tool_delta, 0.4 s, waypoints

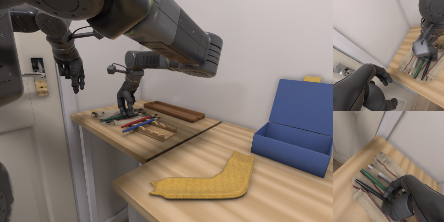R -154 246 738, 19 97 -18, -69 26 68, 14, tips 15 32 125, 23 62 125, 6 62 125, -10 40 66, -21 39 60. L -296 121 619, -1 100 0, 27 1 -96, 38, tips 15 -20 125, 24 -73 126, 7 -73 125, -10 -40 66, -22 -39 60. Base. Camera 273, 1 30 95, 100 -3 0

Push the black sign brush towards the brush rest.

R499488503500500500501t500500500i500500500r500500500l500500498 L499500501500500500501t500501500i500499500m500501500r500500500l500500500 B500500500
